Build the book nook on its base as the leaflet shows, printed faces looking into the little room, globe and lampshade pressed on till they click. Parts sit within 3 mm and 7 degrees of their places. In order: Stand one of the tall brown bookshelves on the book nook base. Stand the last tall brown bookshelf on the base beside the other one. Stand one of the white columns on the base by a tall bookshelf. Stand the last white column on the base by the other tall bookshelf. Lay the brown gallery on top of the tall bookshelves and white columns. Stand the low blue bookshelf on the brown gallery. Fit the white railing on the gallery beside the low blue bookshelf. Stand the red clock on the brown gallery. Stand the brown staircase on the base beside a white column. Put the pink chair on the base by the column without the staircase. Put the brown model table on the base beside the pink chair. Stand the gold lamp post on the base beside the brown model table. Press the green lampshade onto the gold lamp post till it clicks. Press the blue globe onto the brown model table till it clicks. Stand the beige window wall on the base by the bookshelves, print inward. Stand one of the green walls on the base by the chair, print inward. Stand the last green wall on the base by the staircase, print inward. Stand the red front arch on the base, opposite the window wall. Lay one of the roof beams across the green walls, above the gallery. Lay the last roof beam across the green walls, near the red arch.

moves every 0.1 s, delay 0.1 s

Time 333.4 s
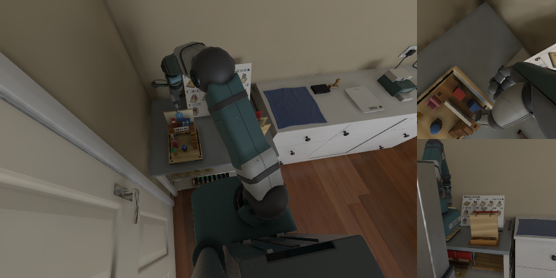C560 R460664389513580441482560578024t515534624i523572599m505574605e502561332 E490561

R517490495500516500500
R526490492500523500500
R531494491500528500500
R533497491500530500500
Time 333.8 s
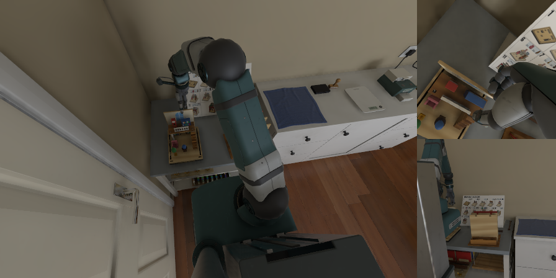C560 R468661386497580440504560580024t515534625i523572599m505574605e507555330 E490561

R533499491500531500500
R533499491500531500500
R533499491499530500500
R533500491499530500500
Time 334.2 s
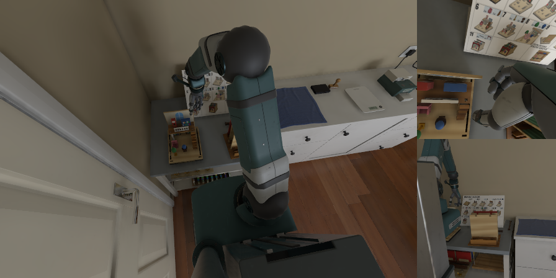C560 R481660383470580448540560570024t515534625i523572599m505574605e515547324 E490561

R533500492500531500500
R533500492500531500500
R533500492499530500500
R533500492499530500500
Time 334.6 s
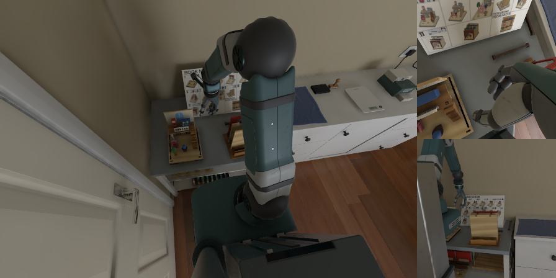C560 R495660380449580468567560544024t515534625i523572599m505574605e523541319 E490561

R532499493500530500500
R532499493500530500500
R533500493500530500500
R533500493500531500500
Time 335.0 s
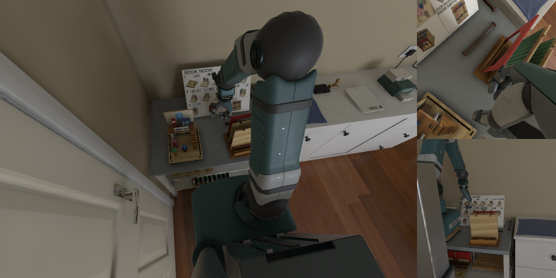C560 R509660378440580494579560509024t515534625i523572599m505574605e529538315 E490561

R533500493499531500500
R533500493499530500500
R533500493500530500500
R533500492500531500500
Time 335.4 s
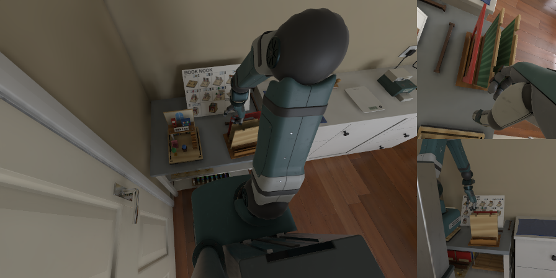C560 R524660376444580522575560472024t515534625i523572599m505574605e534535310 E490561

R534500492500531500500
R534500493500531500500
R533501493499530500500
R532502493499530500500
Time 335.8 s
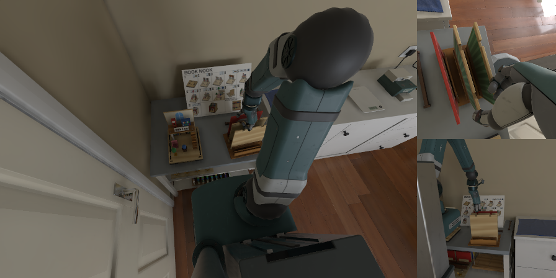C560 R540660373460580545553560441024t515534625i523572599m505574605e539534307 E490561

R531504493500529500500
R525507494500523500500
R518510495500516500500
R510507498500509500500
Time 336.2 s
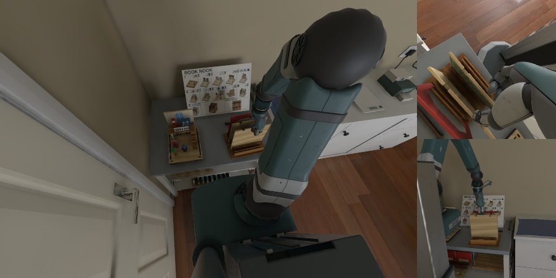C560 R553662371480580557527560425024t515534625i523572599m505574605e542534307 E490561

hold
R500500500
hold
Rt501509499
Rt502515496
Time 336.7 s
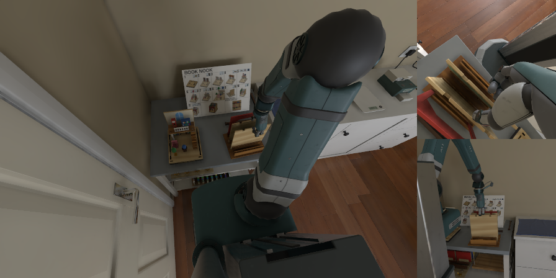C560 R555664371483580558523560423024t515534625i523572599m505574605e544534308 E490561

hold
hold
Rt500503499
hold
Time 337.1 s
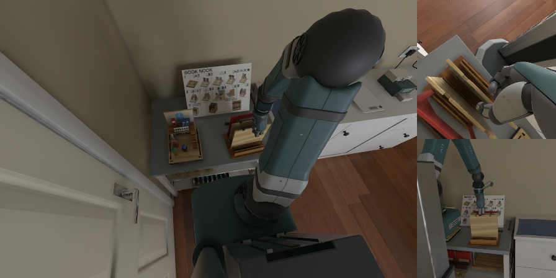C560 R555664371483580558523560423010t517548621i523572599m505574605e544534308 E490561

hold
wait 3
R500509500
R500518501500499500500
R500520501
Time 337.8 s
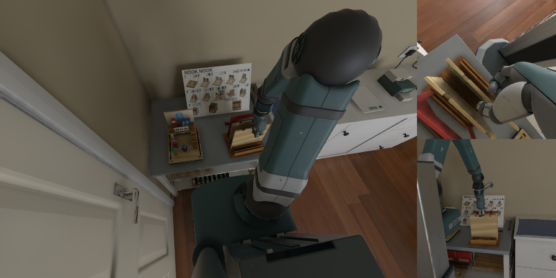C560 R555666371482580558523560424009t517549621i523572599m505574605e544535310 E490561

R500517501
R500513500
R500509500
R500506501
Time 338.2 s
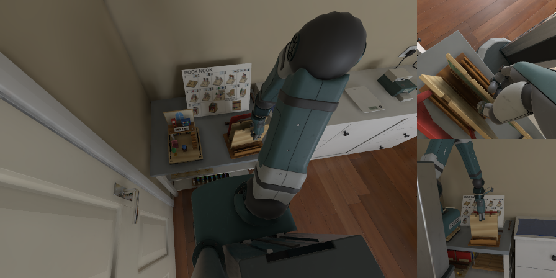C560 R554673371482580557524560424009t517549621i523572599m505574605e545538316 E490561

R500504502
hold
hold
hold
Rt503513493
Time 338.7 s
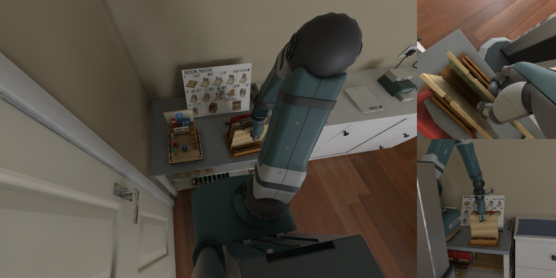C560 R554675372482580557524560424009t517549621i523572599m505574605e545539318 E490561

hold
Rt503512493
Rt503512492
Rt502512492
Rt502511492
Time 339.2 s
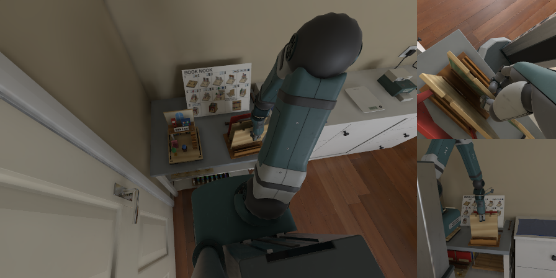C560 R554674372482580557524560424000t520559615i523573599m505575605e545539318 E490561

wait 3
R500495500
R500489500
R500483500
R500479500
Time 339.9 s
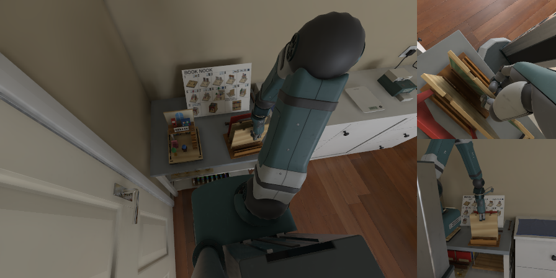C560 R554672371482580557524560424000t520560615i523573599m505576605e545538316 E490561

R500479500
R500482500
R500490500
R500497500
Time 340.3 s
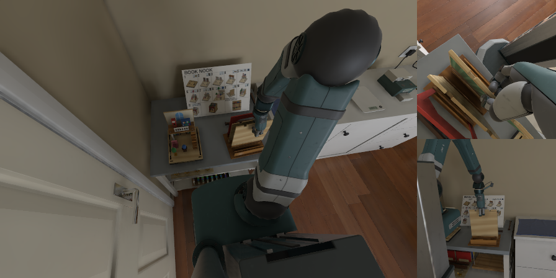C560 R554664371482580557524560424000t520560615i523573599m505576605e544535309 E490561

hold
hold
R500489500
R500476500
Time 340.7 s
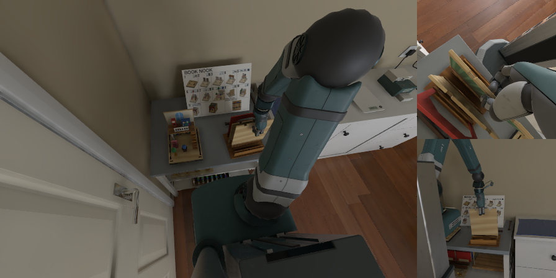C560 R554663371482580557524560424000t520560615i523573599m505576605e544534308 E490561

R499463500500499500500
R498453500500498500500
R496446500500496500500
R494442500500494500500
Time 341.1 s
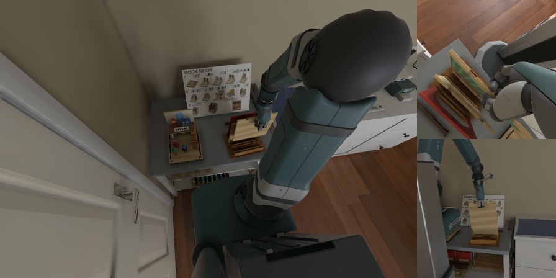C560 R554648371481580557525560424000t520560615i523573599m505576605e541530297 E490561

R491442500500490500500
R488443500499486500500
R483451499499482500500
R479461499500478500500
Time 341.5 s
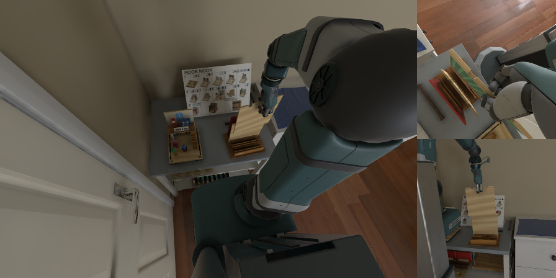C560 R550623371473580554535560428000t520560615i523574599m505576605e538527282 E490561

R477475499500475500500
R477487498500475500500
R477495498500475500500
R478498498500476500500
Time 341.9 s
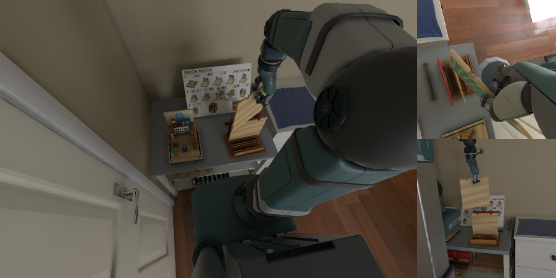C560 R539611370456580541558560445000t520560615i523574599m505576605e537527276 E490561

R478499498500476500500
R479500498500475500500
R479500498500475500500
R479500498500476500500
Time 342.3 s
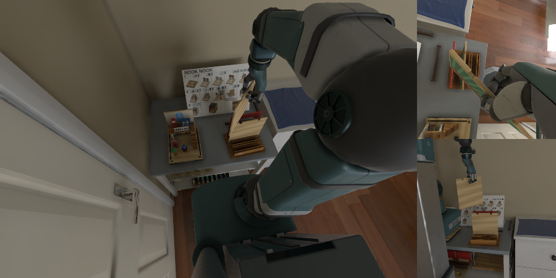C560 R529610368444580523574560470000t520560615i523574599m505576605e537527276 E490561

R479499497500476500500
R479499497501476500500
R479500497501476500500
R479500498500476500500
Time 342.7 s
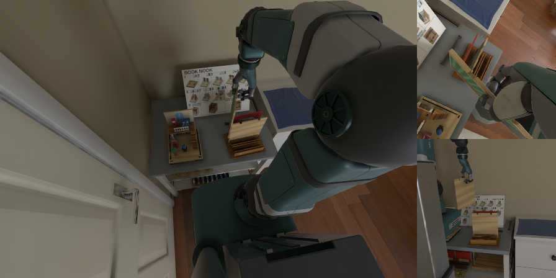C560 R519610366440580501580560499000t520560615i523574599m505576605e537527277 E490561

R480499499500476500500
R480499498500476500500
R480500497500476500500
R480500498500476500500
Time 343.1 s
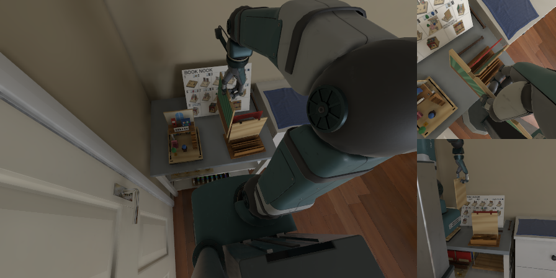C560 R510610364444580479575560528000t520560615i523574599m505576605e536527279 E490561

R481499499500476500500
R481499498501476500500
R480500498501476500500
R480500498500476500500
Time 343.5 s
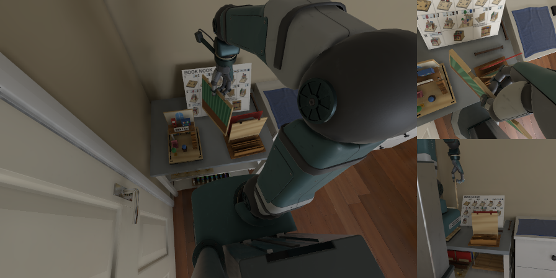C560 R502611363455580460559560554000t520560615i523574599m504576605e535528283 E490561

R481499499500476500500
R481499500500476500500
R481500499500476500500
R482500499500478500500
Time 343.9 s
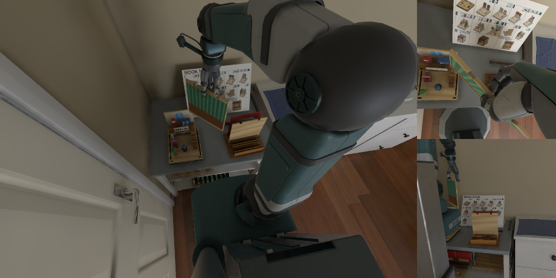C560 R494610362473580446535560572000t520560615i523574599m504576605e532528287 E490561

R489499500501486500500
hold
hold
hold
